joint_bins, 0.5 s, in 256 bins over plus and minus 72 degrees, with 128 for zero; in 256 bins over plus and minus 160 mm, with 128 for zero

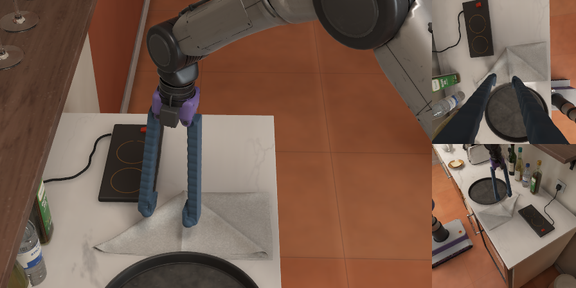R joints 42 43 86 5 47 57, 650 -528 1019, 9 0 -100, -97 21 -9, 64. Torso joints 266. Camera 508 482 2085, 3 -75 -66, -100 -3 -1

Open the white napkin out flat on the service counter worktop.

132 124 138 125 124 92 85 128
